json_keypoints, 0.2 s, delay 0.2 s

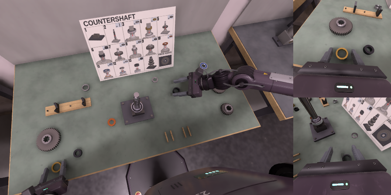R 462 -143 926, 29 71 -64, 92 -38 0, 62. L 253 465 871, 76 9 -64, 12 -99 0, 60. Base. Camera 222 103 1577, 33 -13 -94, -26 -96 5
{"right": {"points": [426.7, -228.0, 1002.9, 423.9, -127.3, 925.9, 499.6, -158.5, 925.9]}, "left": {"points": [161.4, 453.5, 948.0, 257.5, 424.8, 870.9, 247.8, 504.5, 870.9]}, "base": [0.0, 0.0, 0.000]}

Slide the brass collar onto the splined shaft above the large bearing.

{"right": {"points": [434.0, -251.1, 1001.3, 427.5, -148.7, 924.0, 512.1, -184.5, 924.0]}, "left": {"points": [162.4, 452.8, 944.4, 258.4, 425.0, 867.2, 248.9, 502.8, 867.2]}}
